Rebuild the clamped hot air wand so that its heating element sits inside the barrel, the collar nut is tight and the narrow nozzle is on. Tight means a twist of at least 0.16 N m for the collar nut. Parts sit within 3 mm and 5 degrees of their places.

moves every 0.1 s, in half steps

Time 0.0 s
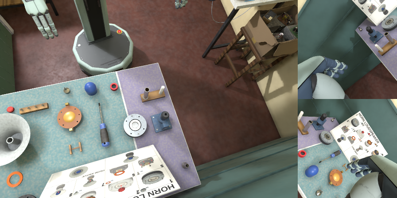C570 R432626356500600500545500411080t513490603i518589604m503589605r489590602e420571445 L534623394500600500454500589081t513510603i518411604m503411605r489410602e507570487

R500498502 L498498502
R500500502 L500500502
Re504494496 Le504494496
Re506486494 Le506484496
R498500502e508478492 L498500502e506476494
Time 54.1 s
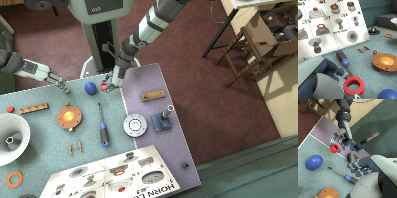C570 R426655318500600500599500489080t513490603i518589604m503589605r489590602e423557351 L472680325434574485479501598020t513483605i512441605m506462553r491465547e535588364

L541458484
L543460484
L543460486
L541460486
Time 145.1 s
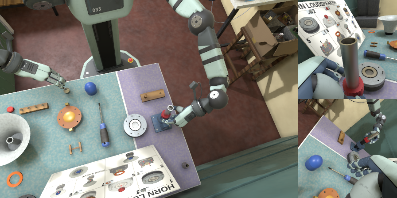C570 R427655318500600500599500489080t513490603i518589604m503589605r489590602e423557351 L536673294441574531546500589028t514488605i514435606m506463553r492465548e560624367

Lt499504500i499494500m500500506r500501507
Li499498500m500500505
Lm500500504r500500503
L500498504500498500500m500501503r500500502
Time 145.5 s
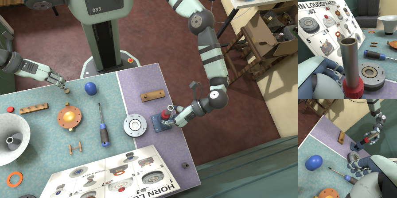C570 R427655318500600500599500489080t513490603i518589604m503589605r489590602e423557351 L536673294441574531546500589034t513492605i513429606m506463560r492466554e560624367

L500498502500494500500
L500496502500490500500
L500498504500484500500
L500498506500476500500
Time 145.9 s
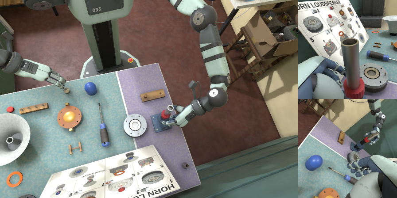C570 R427655318500600500599500489080t513490603i518589604m503589605r489590602e423557351 L536673294439574527540500592034t513492605i513429606m506464562r492466555e561619368

L500498506500468500500
L500498506500464500500
L502498508500464500500
L502498506500464500500
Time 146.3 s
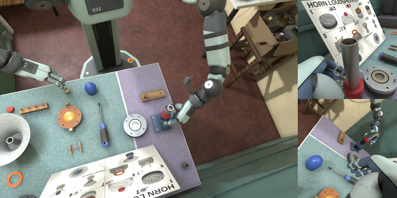C570 R426655319500600500599500489080t513490603i518589604m503589605r489590602e423557351 L536673294434574512517500599034t513492605i513429606m506464562r492466555e562605372

L502498506500462500500
L500500506500462500500
L498498506500464500500
L500498506500464500500
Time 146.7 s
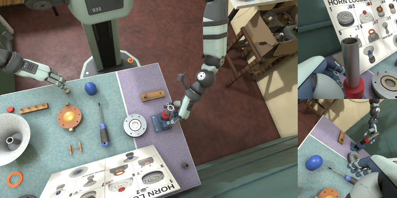C570 R427655319500600500599500489080t513490603i518589604m503589605r489590602e423557351 L536673294433574494490500599034t513492605i513429606m506464562r492466555e561595375

L500498506500464498500
L500498506500464498500
L498498506500464500500
L498498506500462500500
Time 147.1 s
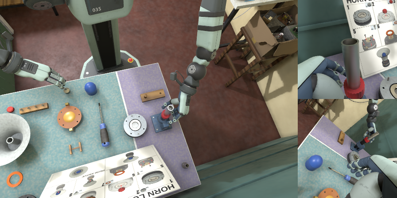C570 R427655318500600500599500489080t513490603i518589604m503589605r489590602e423557351 L536673294437574476464499593034t513492605i513429606m506464562r492466555e558588377

L498498506500462500500
L498498506500464500500
L498500506500464500500
L500500506500462498500
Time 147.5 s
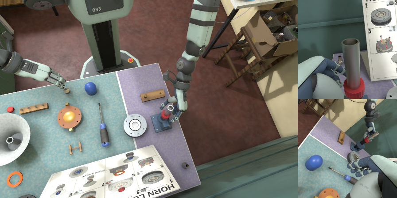C570 R427655318500600500599500489080t513490603i518589604m503589605r489590602e423557351 L536673295446574461441499581034t513492605i513429606m506464562r492466555e554583377

L498500506500462498500
L498498506500464500500
L496498504500464500500
L496498504500462500500
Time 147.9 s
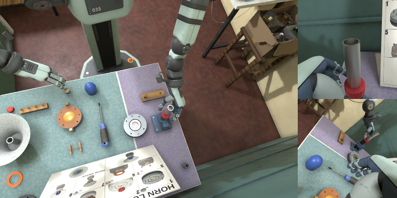C570 R426655318500600500599500489080t513490603i518589604m503589605r489590602e423557351 L536673295458574448422499562034t513492605i513429606m506464562r492466555e546580374

L496498504500462500500
L496498504500464500500
L498500504500464500500
L498500504500462498500
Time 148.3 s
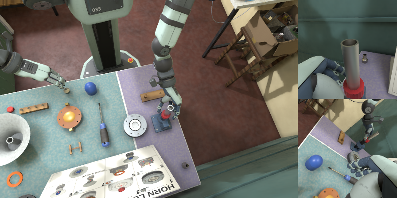C570 R426655318500600500599500489080t513490603i518589604m503589605r489590602e423557351 L536673295473574439408499540034t513492605i513429606m506464562r492466555e537580369

L498500504500462498500
L496498504500462500500
L498500504500462500500
L498498504498462500500
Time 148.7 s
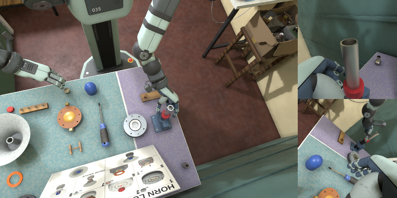C570 R426655318500600500599500489080t513490603i518589604m503589605r489590602e423557351 L536673295491574434401500514034t513492605i513429606m506464562r492466555e526584365

L498500502500462500500
L498500502500462500500e465532480
L496500502500464500500
L496500504500468498500
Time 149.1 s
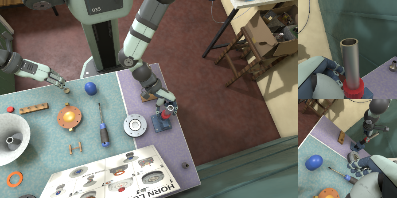C570 R426655318500600500599500489080t513490603i518589604m503589605r489590602e423557351 L535673295509574434401500487034t513492605i513429606m506464562r492466555e519589361

L496500504500472500500
L500498504500478500500
L502498504500486500500
L502498502
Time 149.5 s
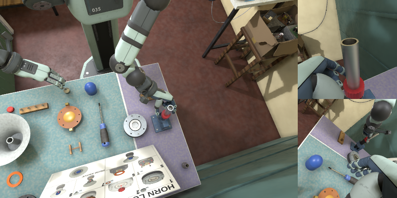C570 R426655318500600500599500489080t513490603i518589604m503589605r489590602e423557351 L535673295519574436404500471034t513492605i513429606m506464562r492466555e514593359

L502498502500498500500
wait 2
Lt500497500i500502500
Lt500496500i500503500
hold
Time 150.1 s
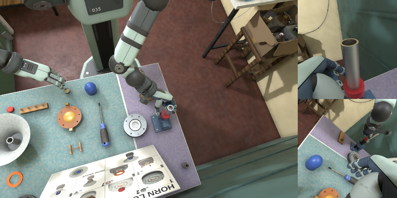C570 R426655318500600500599500489080t513490603i518589604m503589605r489590602e423557351 L535673295520575436405500470031t513491605i513430606m506464562r492466555e514594359

Lt500496500i500503500
Lt500496500i500504500
Lt500496500i500505500
Lt500496500i500505500
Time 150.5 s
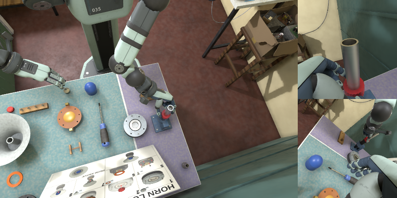C570 R426655318500600500599500489080t513490603i518589604m503589605r489590602e423557351 L535673295520575436405500470024t513486605i513435606m506464562r492466555e514594359

Lt500496500i500506500
Lt499500500i500507500
Lt500501500i500507500
hold
